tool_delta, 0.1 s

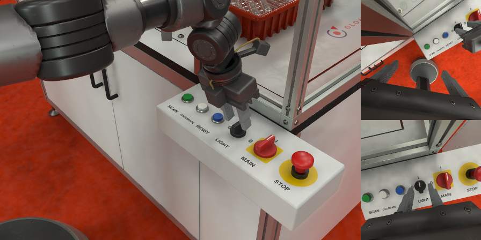R 99 532 642, 25 96 11, 65 -8 -76, 36. L -35 387 793, 0 100 0, -7 0 -100, 110. Camera 573, -2 64 77, 100 3 0

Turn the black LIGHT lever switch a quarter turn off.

R500500512500500500500 L500500500
